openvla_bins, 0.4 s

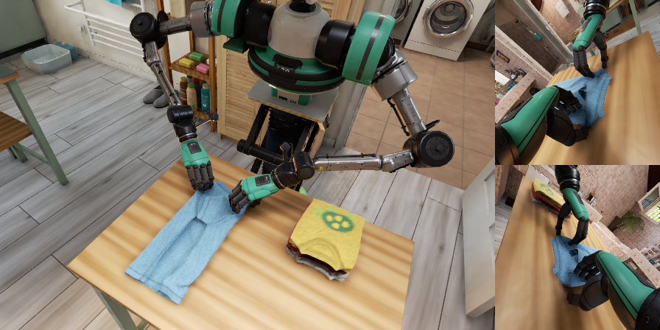R -135 51 969, 5 85 53, 46 45 -76, 39, tips 14 20 124, 21 74 126, 4 74 126, -13 74 122, -28 76 109. L -9 115 916, -29 70 65, 95 12 30, 40, tips 15 -19 124, 21 -74 125, 4 -75 125, -13 -75 122, -27 -77 109. Base. Camera 745, 6 -71 -70

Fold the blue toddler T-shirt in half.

128 128 128 127 128 127 91 129 131 128 128 126 128 128 127 128 128 123 128 128 122 128 128 129 127 128 126 130 84 129 121 126 127 131 127 128 129 127 128 133 128 128 132 128 128 128 128
